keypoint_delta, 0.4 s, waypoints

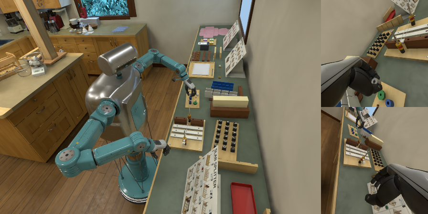R -76 819 600, 0 100 0, 86 0 51, 33, tips 15 23 124, 22 71 125, 4 71 125. L 160 898 1225, 1 100 1, -74 0 67, 12, tips 15 -32 124, 21 -59 126, 4 -61 125. Base. Camera 1893, -6 63 77, 100 9 0

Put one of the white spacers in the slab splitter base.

R500500500504500503496500498t500500500i500500500m500500500 L490425464507499492489499507t502482494i499511496m501506497 B500500500
